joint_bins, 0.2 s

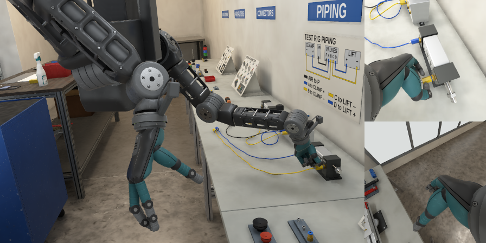R joints 13 142 -41 139 -99 47 -2, 323 -524 1132, 57 3 -82, -54 -74 -40, 96, tips 15 -12 123, 21 106 124, 4 106 125, -13 107 122. L joints 29 9 -26 67 -1 -83 143, 643 217 843, 53 -27 -80, 28 -84 47, 13, tips 17 -27 106, 17 -67 108, 6 -43 75, -10 -41 66. Torso joints 461. Base. Camera 502 -1007 1447, -29 91 -31, 96 27 -9

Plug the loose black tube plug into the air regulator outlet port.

128 128 128 128 128 128 128 255 128 128 128 128 128 128 128 128 128 128 128 128 120 134 131 157 129 109 125 36 128 128 128 128 128 128 128 128 128 128 128 128 128 128 128 128
